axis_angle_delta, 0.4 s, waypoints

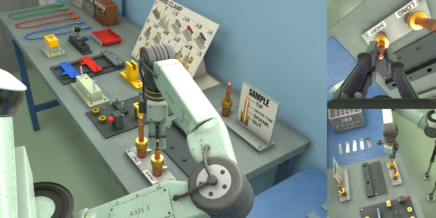R 540 238 997, 0 0 -100, 35 94 0, 14. Base. Camera 283 -483 1633, 29 77 -57, 94 -35 1

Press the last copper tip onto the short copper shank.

position: 0.0 0.0 -1.2; rotation: 0.95 -0.05 0.30 0.1; gripper: 0.0
base: 0.0 0.0 0.0
